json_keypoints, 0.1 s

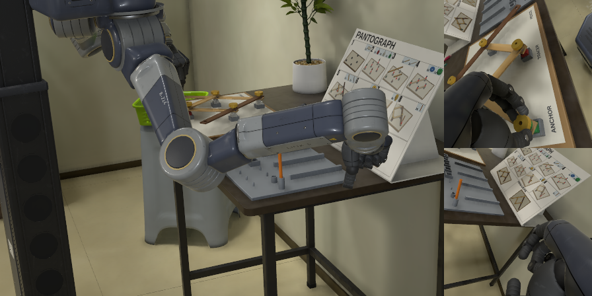R 359 -522 134, 6 30 -95, 70 67 26, 16, tips 18 25 107, 17 68 108, 6 43 74, -10 40 66, -22 39 60. L 439 521 66, -1 0 -100, -17 98 0, 16, tips 16 -31 124, 24 -62 125, 6 -63 125, -10 -43 56, -22 -42 51. Base. Camera -366 -1539 629, 40 86 -33, 90 -44 -6
{"right": {"points": [352.2, -557.6, 248.3, 347.0, -533.5, 129.5, 372.0, -509.6, 138.6], "thumb": [17.6, 25.0, 106.7], "index": [17.3, 68.3, 108.3], "middle": [5.7, 43.2, 74.3], "ring": [-9.8, 39.8, 65.6], "little": [-21.7, 38.6, 60.0]}, "left": {"points": [439.4, 521.8, 186.0, 435.6, 539.0, 65.9, 441.9, 503.5, 66.0], "thumb": [15.6, -31.0, 124.2], "index": [23.9, -61.6, 124.9], "middle": [6.1, -62.6, 125.0], "ring": [-10.1, -43.0, 55.6], "little": [-21.8, -41.5, 50.7]}, "base": [0.0, 0.0, 0.000]}

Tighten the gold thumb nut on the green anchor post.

{"right": {"points": [352.3, -557.7, 248.1, 347.0, -533.6, 129.3, 372.3, -509.5, 138.5], "thumb": [17.6, 24.9, 106.7], "index": [17.3, 68.3, 108.2], "middle": [5.7, 43.2, 74.4], "ring": [-9.9, 39.7, 64.9], "little": [-21.2, 39.3, 59.6]}, "left": {"points": [439.5, 521.7, 186.1, 436.8, 532.4, 66.1, 440.8, 510.1, 66.2], "thumb": [15.6, -34.5, 123.3], "index": [23.4, -60.6, 124.4], "middle": [6.1, -61.1, 124.6], "ring": [-10.2, -43.3, 55.3], "little": [-21.2, -41.2, 50.9]}}
